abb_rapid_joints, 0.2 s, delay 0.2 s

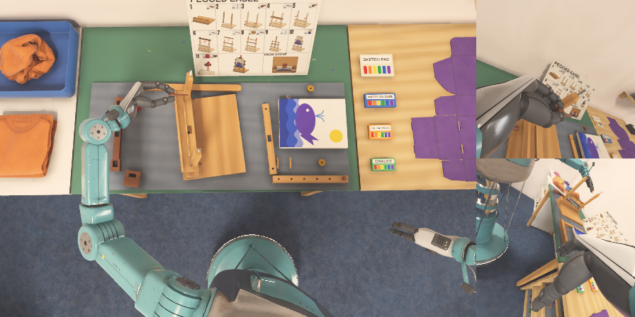R joints 44 71 -44 103 107 -69 -62, 410 -321 140, 0 0 -100, 16 99 0, 96, tips 15 -12 123, 21 106 124, 4 106 125. L joints 9 58 22 81 106 -56 36, 517 499 280, 43 -86 -27, -85 -49 21, 5, tips 16 -37 124, 24 -57 125, 6 -57 125. Torso joints 330. Base. Camera 275 198 1154, 16 6 -98, 37 -93 0
T_ROB_R: MoveAbsJ [43.5,71.2,-43.7,102.7,106.7,-69.2,-62.1], vmax, fine, tool0;
T_ROB_R: g_MoveTo 96.0;
T_ROB_R: Set_thumb [15.1,-11.9,123.1];
T_ROB_R: Set_index [21.2,105.6,124.2];
T_ROB_R: Set_middle [4.1,106.2,125.3];
T_ROB_L: MoveAbsJ [8.5,58.2,22.3,81.2,105.5,-56.4,36.3], vmax, fine, tool0;
T_ROB_L: g_MoveTo 5.0;
T_ROB_L: Set_thumb [15.6,-36.8,124.4];
T_ROB_L: Set_index [24.0,-56.6,125.1];
T_ROB_L: Set_middle [6.3,-57.2,124.9];
Set_torso [329.8];
Set_base [0.0,0.0,0.0];

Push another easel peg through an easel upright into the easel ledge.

T_ROB_L: MoveAbsJ [21.4,54.2,15.3,60.7,107.5,-60.1,25.2], vmax, fine, tool0;
T_ROB_L: g_MoveTo 0.0;
T_ROB_L: Set_thumb [17.0,-47.6,120.8];
T_ROB_L: Set_index [22.5,-50.9,123.0];
T_ROB_L: Set_middle [5.8,-53.2,123.5];
Set_base [0.0,0.2,0.0];
